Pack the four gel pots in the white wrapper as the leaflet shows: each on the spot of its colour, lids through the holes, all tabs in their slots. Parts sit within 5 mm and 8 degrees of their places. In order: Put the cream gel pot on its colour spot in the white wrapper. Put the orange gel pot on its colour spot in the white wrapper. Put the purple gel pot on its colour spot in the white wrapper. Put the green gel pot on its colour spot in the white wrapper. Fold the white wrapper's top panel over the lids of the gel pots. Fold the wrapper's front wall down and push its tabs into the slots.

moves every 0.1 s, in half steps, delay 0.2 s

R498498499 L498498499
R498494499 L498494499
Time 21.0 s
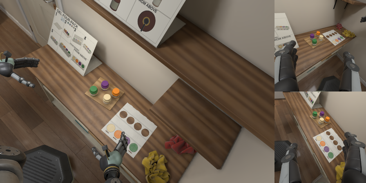C559 R506701293489562578590473534126t500425645i523574647m500574647r477574647e474593215 L404695374588545514521490403126t500576645i523426647m500426647r477426647e265654368

R498482499e500484500 L498482499e500484500
R498466499e502468500 L498466499e500468500
R498452499e500456500 L498454499e500456500
R498444499e494452499 L498446499e500452500
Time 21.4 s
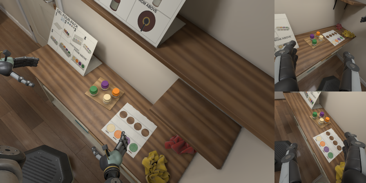C559 R506699293489562578590473534126t500425645i523574647m500574647r477574647e474591215 L404692374588545514521490403126t500576645i523426647m500426647r477426647e265652368

R498446499e494452501 L498446499e500452500
R498456499e500458502 L498454499e500456500
R498460499e502462500 L498460499e500460500
R498460499e502462500 L500460498e500462500
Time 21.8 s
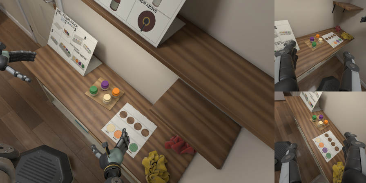C559 R506688293489562578590473534126t500425645i523574647m500574647r477574647e473581215 L404681374588545514521490403126t500576645i523426647m500426647r477426647e265642368

R498458499e502460500 L500460498e500460500
R498460499e504460501 L498462499e500460500
R498468499e511466502 L498468499e500464500
R497482497e511480502 L498482499e500478500
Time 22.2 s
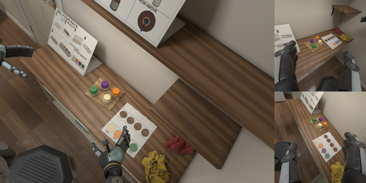C559 R506679293489562578590473534126t500425645i523574647m500574647r477574647e473572215 L404673374588545514521490403126t500576645i523426647m500426647r477426647e265633368

hold
R500498498
hold
hold
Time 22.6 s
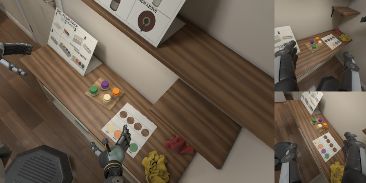C559 R506676293489562578590473534126t500425645i523574647m500574647r477574647e474567215 L404670374588545514521490403126t500576645i523426647m500426647r477426647e265628368

hold
B502498495
B508494482
B516489466
B522485452
